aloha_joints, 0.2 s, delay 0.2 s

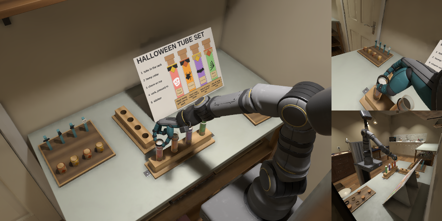R joints 27 2 38 133 77 26 -61, 417 179 164, -12 48 -87, 97 26 0, 16, tips 14 19 104, 13 57 105, 5 38 53. Torso joints 593. Base. Camera -69 493 960, 55 -39 -74, -57 -82 0
[0.474, 0.033, 0.658, 2.323, 1.346, 0.453, -1.071, 0.20, 0.014, 0.019, 0.104, 0.013, 0.057, 0.105, 0.005, 0.038, 0.053, 0.593, 0.000, 0.000, 0.000]

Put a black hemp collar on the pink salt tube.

[0.470, 0.080, 0.662, 2.332, 1.420, 0.418, -1.170, 0.01, 0.014, 0.027, 0.102, 0.014, 0.049, 0.103, 0.005, 0.038, 0.053, 0.593, 0.000, 0.000, 0.000]
